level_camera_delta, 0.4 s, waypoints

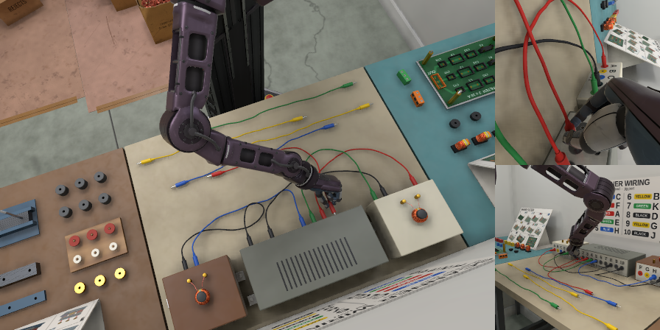R 178 923 238, 21 79 -58, 94 0 34, 0, tips 13 31 105, 13 51 106, 6 37 56, -8 35 50, -18 34 46. Base. Camera 965, -5 93 36, 100 5 0

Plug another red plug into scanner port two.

R500500500500500500499t500508498i501492498m500500500r500501500l500500499 B500500500
